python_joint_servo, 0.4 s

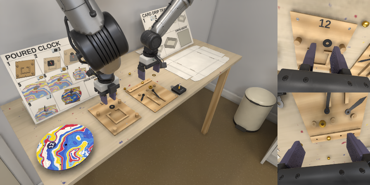R joints -27 42 -55 96 -2 -47 79, 8 -263 92, 0 0 -100, 22 98 0, 94. L joints -27 -8 -34 73 -26 -56 30, 70 -21 64, 0 0 -100, -23 -97 0, 34. Torso joints 742. Base. Camera -399 448 624, 43 -65 -63, -83 -56 1
right.servo_j([-0.468, 0.731, -0.967, 1.674, -0.043, -0.829, 1.387])
right.gripper.move(0.094)
left.servo_j([-0.480, -0.148, -0.587, 1.270, -0.460, -0.981, 0.526])
left.gripper.move(0.034)
torso.move(0.742)
base.move(0.000, 0.000, 0.000)

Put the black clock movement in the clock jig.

right.servo_j([-0.469, 0.732, -0.967, 1.676, -0.043, -0.830, 1.388])
left.servo_j([-0.406, -0.142, -0.675, 1.119, -0.451, -0.927, 0.657])
